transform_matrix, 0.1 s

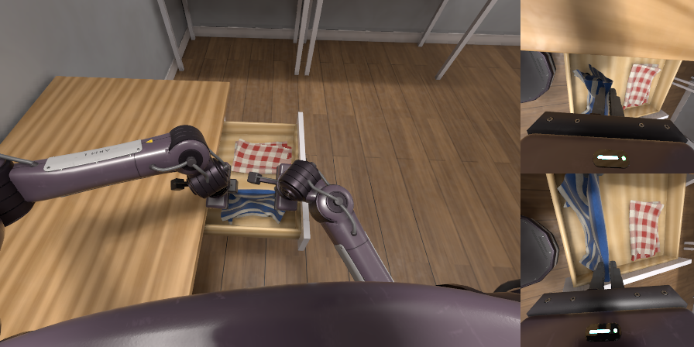R 444 -90 868, 38 10 -92, 92 -17 36, 10. L 462 58 869, 36 -7 -93, 92 -13 37, 7. Base. Head -6 57. Camera 124 -7 1475, 54 -5 -84, -10 -100 0
right matrix: 0.116 0.917 0.381 0.444 0.981 -0.166 0.101 -0.090 0.156 0.362 -0.919 0.868; gripper: 0.010
left matrix: 0.149 0.921 0.360 0.462 0.989 -0.133 -0.068 0.058 -0.015 0.366 -0.930 0.869; gripper: 0.007
base: 0.000 0.000 0.000
head: -0.099 0.999

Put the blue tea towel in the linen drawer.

right matrix: 0.115 0.920 0.374 0.428 0.981 -0.165 0.102 -0.087 0.156 0.355 -0.922 0.857; gripper: 0.006
left matrix: 0.147 0.925 0.351 0.448 0.989 -0.134 -0.062 0.061 -0.011 0.356 -0.934 0.859; gripper: 0.005
